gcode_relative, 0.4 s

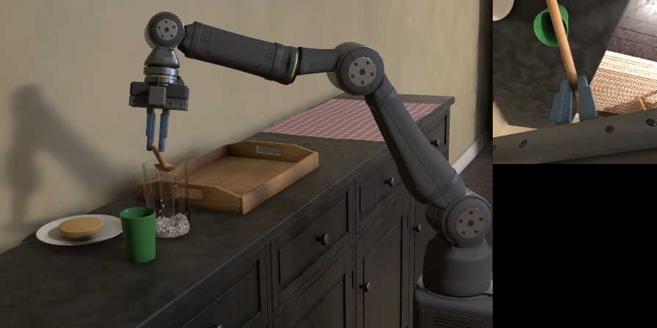R 510 452 248, -1 27 -96, -89 -45 -11, 11. Camera -360 1666 604, 47 -85 -26, -88 -47 -4

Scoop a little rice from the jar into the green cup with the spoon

G91 G1 X-4.0 Y6.7 Z1.7 A-0.6 B-0.4 C0.0 S1.8
